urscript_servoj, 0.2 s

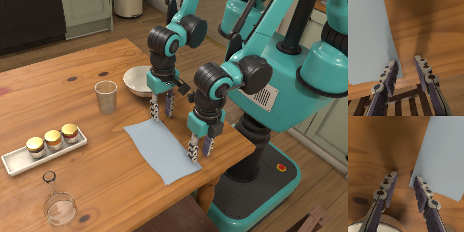R joints -13 41 158 1 93 -75, 465 -75 23, -5 1 -100, 100 -3 -5, 35. L joints -8 41 158 0 93 -84, 472 115 23, -5 0 -100, -100 3 5, 35. Torso joints 119. Camera 900 458 657, -49 -54 -68, -79 61 9
servoj([-0.2239, 0.7148, 2.7521, 0.0157, 1.6157, -1.3176]) # right
rq_move(178) # right
servoj([-0.1378, 0.7162, 2.7522, 0.0077, 1.6157, -1.4612]) # left
rq_move(178) # left
set_torso([0.119])

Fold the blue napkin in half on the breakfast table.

servoj([-0.2382, 0.5836, 2.6811, 0.0022, 1.5881, -1.3036]) # right
rq_move(123) # right
servoj([-0.1438, 0.5833, 2.6849, 0.0015, 1.5840, -1.4553]) # left
rq_move(123) # left
